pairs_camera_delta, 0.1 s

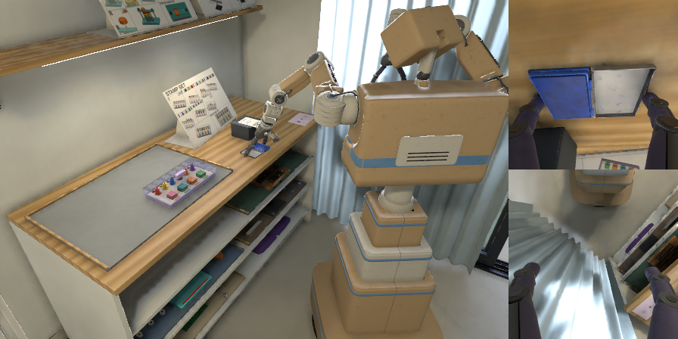R 570 -354 1506, 2 84 54, -100 3 -1, 126, tips 0 -74 146, 0 74 147. L 7 -101 1659, -30 64 70, -62 43 -66, 123, tips 0 70 148, 0 -69 148. Base. Camera 1600, -2 -84 -54

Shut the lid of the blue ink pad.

R: position x=+0 y=+0 z=+0 rotation rx=+0.0 ry=+0.0 rz=-0.1 index index_x=+0 index_y=+0 index_z=+0 | L: position x=-3 y=+4 z=-2 rotation rx=-0.1 ry=+0.0 rz=-0.1 grip=-18 thumb thumb_x=+0 thumb_y=-8 thumb_z=+2 index index_x=+0 index_y=+15 index_z=+3
